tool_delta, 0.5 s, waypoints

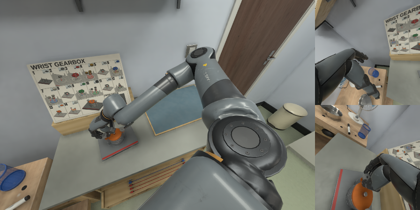R -267 492 278, 0 100 1, -100 0 -5, 18, tips 17 29 123, 25 63 124, 6 64 124, -14 43 57. L -438 168 120, 0 100 0, 88 0 -47, 96, tips 17 13 122, 29 -106 123, 6 -107 125, -18 -107 121. Base. Head -38 45. Camera 600, 0 71 71, 100 0 0

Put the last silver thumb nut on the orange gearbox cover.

R501498502500500500485t501511497i500497499m500492497r500500500 L500500500500500500500 B500500500
